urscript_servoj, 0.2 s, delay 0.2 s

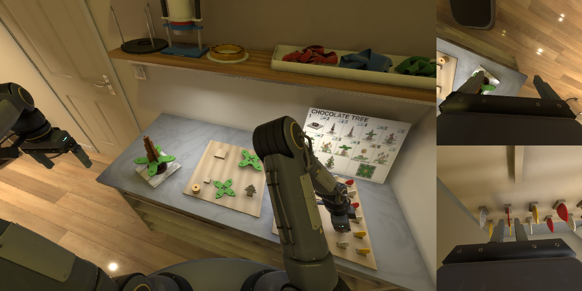R joints -25 60 -79 123 28 16 57, 278 -485 917, -20 -53 -82, 93 -36 0, 22. L joints 4 11 -25 78 -13 82 -27, 400 463 1164, 0 0 -100, 0 100 0, 110. Torso joints 569. Base. Camera 54 -1 1585, 70 -2 -71, -3 -100 0
servoj([-0.4300, 1.0481, -1.3753, 2.1521, 0.4893, 0.2867, 0.9919]) # right
rq_move(205) # right
servoj([0.0695, 0.1900, -0.4350, 1.3675, -0.2303, 1.4362, -0.4790]) # left
rq_move(0) # left
set_torso([0.569])
set_base([0.000, 0.000, 0.0000])

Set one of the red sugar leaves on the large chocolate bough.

servoj([-0.4006, 1.0615, -1.3368, 2.1492, 0.5035, 0.2568, 0.9970]) # right
